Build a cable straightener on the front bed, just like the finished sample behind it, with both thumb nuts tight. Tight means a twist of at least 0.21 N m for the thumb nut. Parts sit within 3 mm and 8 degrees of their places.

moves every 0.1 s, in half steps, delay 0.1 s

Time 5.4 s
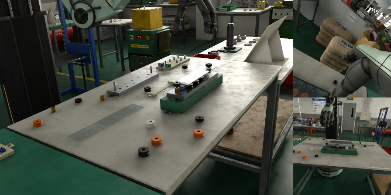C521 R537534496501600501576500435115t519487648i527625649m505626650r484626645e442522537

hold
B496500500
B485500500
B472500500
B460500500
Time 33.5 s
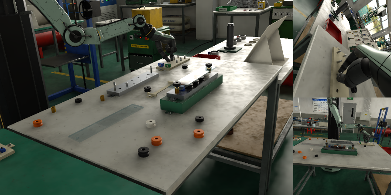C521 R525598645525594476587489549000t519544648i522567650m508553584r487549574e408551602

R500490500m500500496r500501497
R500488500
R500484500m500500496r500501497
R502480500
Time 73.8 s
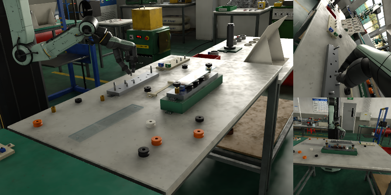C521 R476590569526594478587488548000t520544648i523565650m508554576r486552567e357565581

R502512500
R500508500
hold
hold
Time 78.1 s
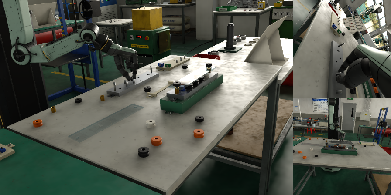C521 R477596569526594477587488548000t520542648i522568650m508554576r486552567e356565581

R500478500t500492501i498509500m500498508
R504470502t499496500m500496507r501499506
R516464520m500498507r501499506
R533464541498500500500t500501500m500500506r501499506
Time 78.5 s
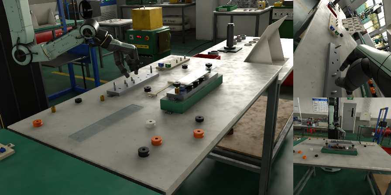C521 R477591569526594477587488548011t519534649i521577650m508552584r486550574e357565581

R545472555
R551482563
R554494566r500500501
R556498568m500500501
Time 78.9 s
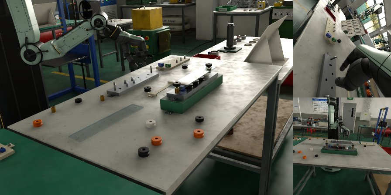C521 R488585582525594476587489548011t519534649i521578650m508552589r487549579e367565580

R556500570
R557500574
R559500574
R561498574
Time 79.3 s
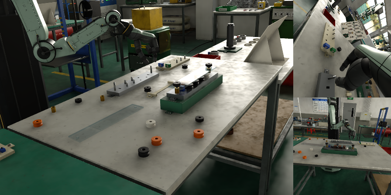C521 R501585598525594476587489548011t519535649i521578650m508552590r487549579e380563582

R561498574
R561498574
R561498574
R561498574
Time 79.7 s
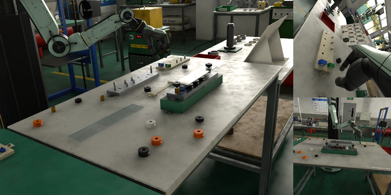C521 R514585614525594476587489548011t519535649i521578650m508552590r487549579e394559588

R561498572
R558498570
R551508563
R542520554
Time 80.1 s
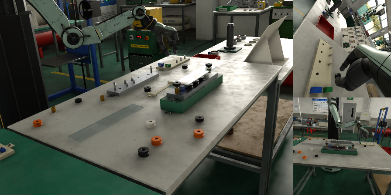C521 R528585631525594476587489548011t519535649i521578650m508552590r487549579e408552596

R531530539
R521532526
R510526513
R502518504
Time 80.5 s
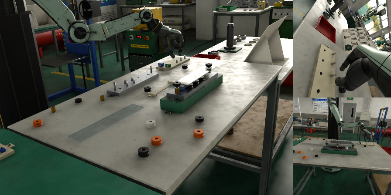C521 R534591639525594476587489548011t519535649i521578650m508552590r487549579e415547601

hold
hold
hold
hold
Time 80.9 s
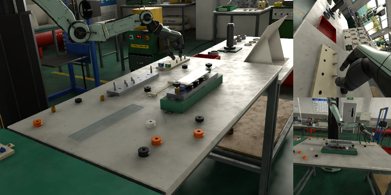C521 R534593639526594476587489548011t519535649i521578650m508552590r487549579e415547602

R500510498
R500518498
R500522498
R500520498
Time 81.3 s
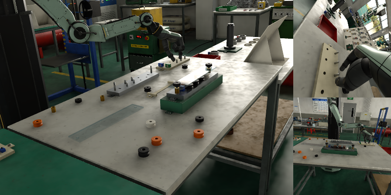C521 R534596639526594476587489548011t519535649i521578650m508552590r487549579e415547601

R500512498
hold
R500502500
hold
Rt500501500i500498500
Rt500505500i500495500
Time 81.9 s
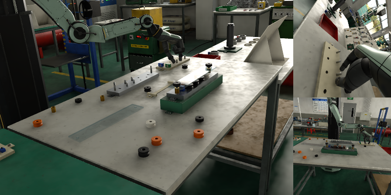C521 R534598639526594476587489548011t519535649i521578650m508552590r487549579e415547601

Ri500494500
Rt501505500i501494500
Rt501504500i501494500
Rt501504500i501494500
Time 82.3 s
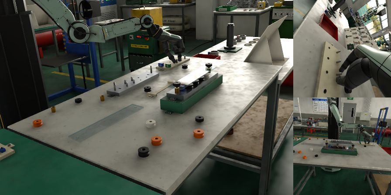C521 R534598638526594476587489548003t519540649i521571650m508552590r487549579e415547601

Rt501504500i501494500
Rt500504500i500494500
Rt500501499i500498499
Rt501506498i501493497m500500498r500500499
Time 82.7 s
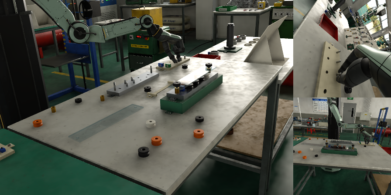C521 R534598639526594476587489548000t519543649i522566651m508552590r487549579e415547601

Rt502512496i502488495m500499496r500500496
Rt502516495i502485494
Rt502515495m500500496r500500496
R500498500m500500496r500500497
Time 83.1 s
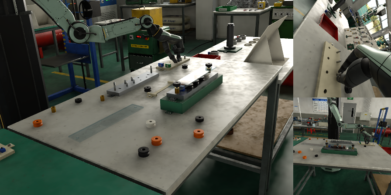C521 R534598638526594476587489548000t519544648i522565650m508551586r487549576e415547601

R500496500m500500496r500500497
R500492500m500500496r500500497
R500488500m500500496r500501497
R500486500
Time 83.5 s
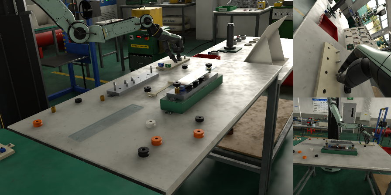C521 R534597638526594476587489548000t519544648i522565650m508552581r487549572e415547601

R500482500m500501497r500501497
R500478500
R500474500
R500470500m500501498r499501498
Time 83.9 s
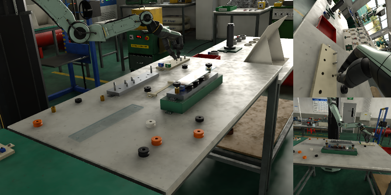C521 R534592639526594476587488548000t519544648i522565650m508553578r487550569e415547601

R500476500
R500484500
R500492500
hold
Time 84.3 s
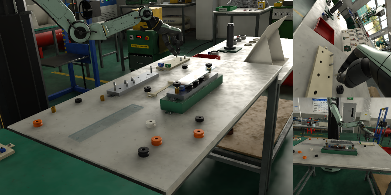C521 R534588639526594476587488548000t519544648i522565650m508554576r486551567e416547601

hold
R488492485
R476484470
R469476455
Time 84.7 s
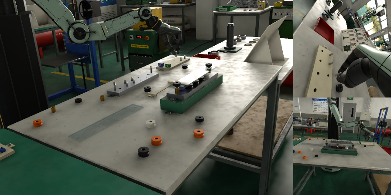C521 R532587637526594476587489548000t519544648i522565650m508554576r486551567e415548601

R463472444
R456478435
R454486429
R451494427500500502500
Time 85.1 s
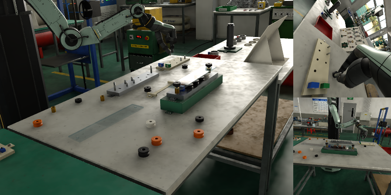C521 R524581624526594477587488549000t519544648i522565650m508554576r486551567e407553594

R449498423502500502500
R447500422
R447500424
R447502424500500502500
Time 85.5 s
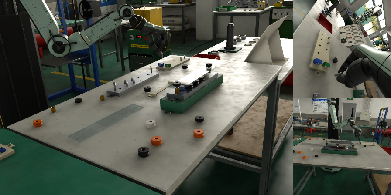C521 R512581607526594478586487549000t519544648i522565650m508554576r486551567e395559587

R447502422502500502500
R446502420
R444502418500502502500
R446500420502502502500
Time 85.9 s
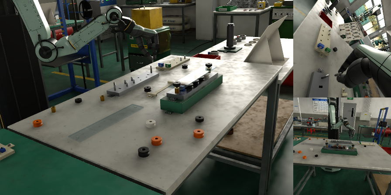C521 R500581590526594480586487549000t519544648i522565650m508554576r486551567e383563581

R449502425
R456516437
R466528448
R475534461
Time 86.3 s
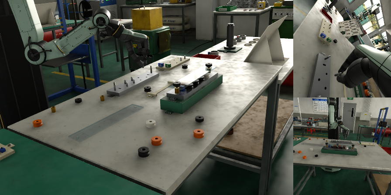C521 R489583575526595481587486548000t519544648i522565650m508554576r486551567e373564579

R481534472
R490530485
R495528494
R500520498
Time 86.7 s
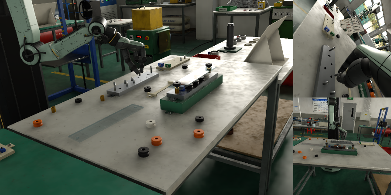C521 R486590569525595480587487548000t519544648i522565650m508554576r486551567e367565579

R502512500
R502508500
hold
hold
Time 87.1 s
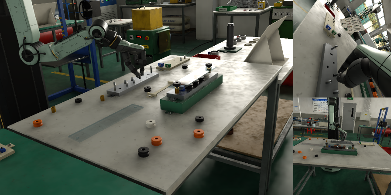C521 R486593569525595480587487548000t519544648i522565650m508554576r486551567e366565579

hold
R500500500
R502502500
R502504500
R502504500
R500504500
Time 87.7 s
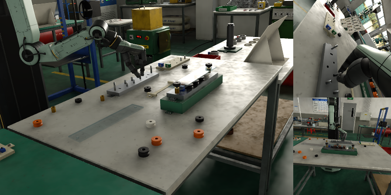C521 R486593569525595480587487548000t519544648i522565650m508554576r486551567e366565579

R500504502
R500504502t503514496r500501500
R500504500
hold
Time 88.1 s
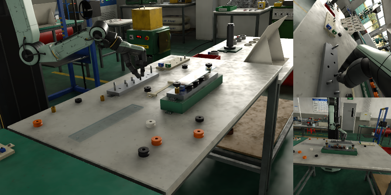C521 R487594569525595480587487548000t519544648i522565650m508554576r486551567e366565579

hold
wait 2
R498500498
hold
hold
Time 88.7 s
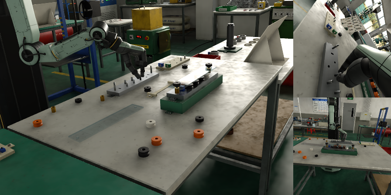C521 R486595569525595480587487548000t519544648i522565650m508554576r486552567e366565579

R500502502
hold
R500502500
hold
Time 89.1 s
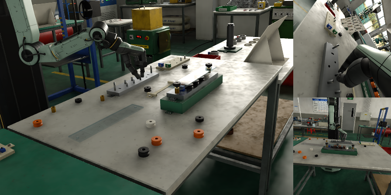C521 R486595569525595480587487548000t519544648i522565650m508554576r486552567e366565579

R500502500
hold
R500500500
hold
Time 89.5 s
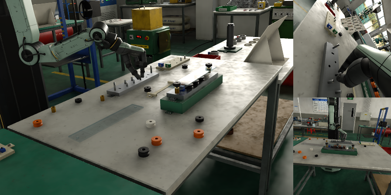C521 R486595569525595480587487548000t519544648i522565650m508554576r486552567e366565579

hold
R500502500
R500506500
R500506500
R498506500
R498506500
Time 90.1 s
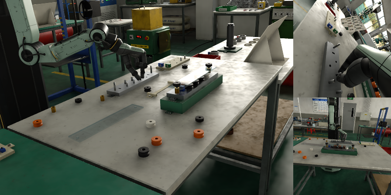C521 R486596569525595480587487548000t519544648i522565650m508554576r486552567e366565579

R500504500
hold
hold
Rt502507498i501493498
R500500500t500501500i500499500
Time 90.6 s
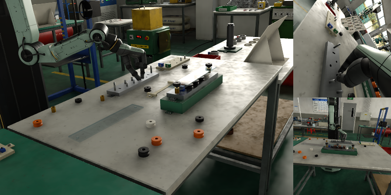C521 R486597569525595480587487548000t519545648i522565650m508554576r486552567e365565579

Rt500499500i500501500
Rt500499500
Rt500499500i500500499
R500498500t500498500i500500499
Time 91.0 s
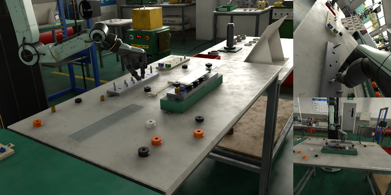C521 R486596569525595480587487548000t518543648i522567651m508554576r486552567e366565579

R500494500t500494500i499505500m500500501r500500501
R500490500t501490500i499511500m500500502r500498505
R500482500t501492500m500499508r500499506
R502472504t501496500i499506500m500499506r500499506
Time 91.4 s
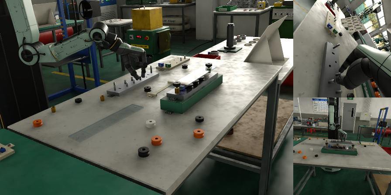C521 R486595569525595480587487548006t519538648i521572650m508554577r486551569e366565579

R514466518498500500500m500497506r500499506
R528464537494500499500t500501500m500498505r500499505
R538470552494500499500r501498505
R543476559496500500500
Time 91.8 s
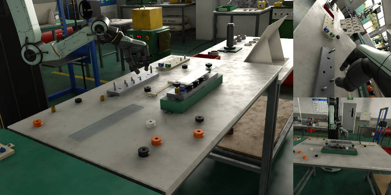C521 R489588573526594478587487548011t519534648i520578650m508551585r486549577e370564579

R546486565m500501502
R548494571
R547498575
R545498575m499501502
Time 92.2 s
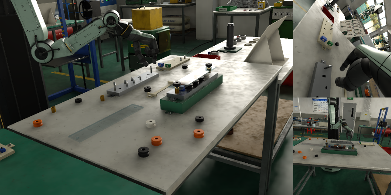C521 R500585588525594476587489548011t519535648i520578650m508551588r487548580e380563581

R549498573
R551498573
R553498574
R553500576
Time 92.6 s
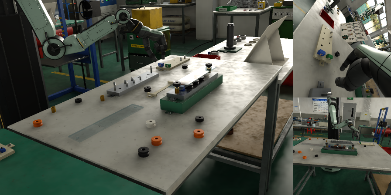C521 R511585605525594476587489548011t519535648i520578650m508552589r487548580e392560585

R551500577
R551500575
R553498572
R553496574
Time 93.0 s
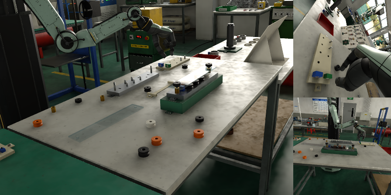C521 R522585622525594476587489548011t519535648i520578650m508552590r487548580e404555593

R553496576
R551498575
R544508563
R536520550
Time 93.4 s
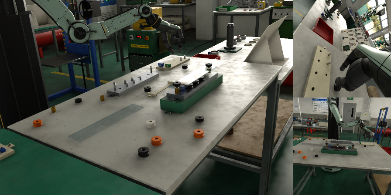C521 R534584639525594476587489548011t519535648i520578650m508552590r487548580e417546602

R524530537
R517534524
R507528511
R502518500
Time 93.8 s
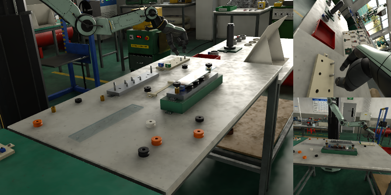C521 R540590648525594476587489548011t519535648i520578650m508552590r487548580e423540608

hold
hold
hold
hold
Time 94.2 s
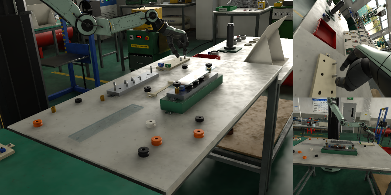C521 R541593648526594476587489548011t519535648i520578650m508552590r487548580e423540607

R498510500
R496520498
R496524498
R498522498
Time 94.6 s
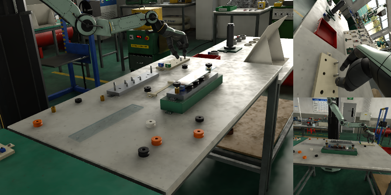C521 R540595648525594476587489548011t519535648i520578650m508552590r487548580e423540607

hold
R500504500
hold
hold
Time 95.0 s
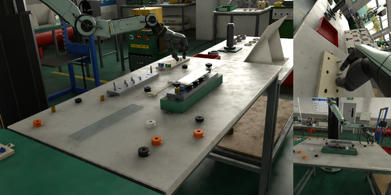C521 R540598648526594476587489548011t519535648i520578650m508552590r487548580e423540607

Rt501502500i501497500
Rt501504500i501495500
hold
Rt501504500i500495500
Rt501503500i500495500
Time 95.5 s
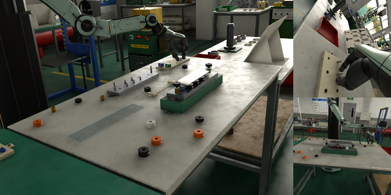C521 R540598648525594476587489548006t519538648i521574650m507552590r487548580e423540607

Rt500503500i500495500
Rt500503500i500495500
Rt501504500i501495500
Rt501504500i501495500
